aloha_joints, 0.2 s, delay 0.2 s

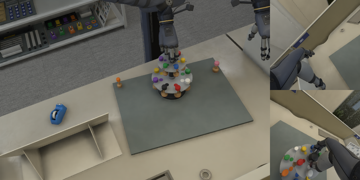R joints 119 22 -118 128 65 -76 119, 448 -54 240, 2 1 -100, 99 -14 2, 31, tips 16 23 125, 24 69 125, 5 70 125, -10 43 56, -22 42 51. L joints 62 46 -39 109 51 -97 41, 571 251 302, 0 0 -100, -100 0 0, 96, tips 15 12 123, 21 -106 124, 4 -106 125, -13 -107 122, -28 -104 102. Torso joints 680. Camera 1249 -313 1045, -63 6 -77, 21 97 -10
[1.075, 0.811, -0.684, 1.906, 0.895, -1.690, 0.714, 1.00, 0.015, 0.012, 0.123, 0.021, -0.106, 0.124, 0.004, -0.106, 0.125, -0.013, -0.107, 0.122, -0.028, -0.104, 0.102, 2.076, 0.392, -2.052, 2.240, 1.130, -1.327, 2.072, 0.33, 0.016, 0.023, 0.125, 0.024, 0.069, 0.125, 0.005, 0.070, 0.125, -0.010, 0.043, 0.056, -0.022, 0.042, 0.051, 0.680]

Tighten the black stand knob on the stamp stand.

[1.073, 0.813, -0.683, 1.906, 0.895, -1.687, 0.713, 1.00, 0.015, 0.012, 0.123, 0.021, -0.106, 0.124, 0.004, -0.106, 0.125, -0.013, -0.107, 0.122, -0.028, -0.104, 0.102, 2.123, 0.647, -2.178, 2.246, 1.088, -0.713, 1.201, 0.43, 0.015, 0.019, 0.124, 0.024, 0.074, 0.125, 0.006, 0.075, 0.125, -0.010, 0.041, 0.061, -0.021, 0.040, 0.058, 0.680]
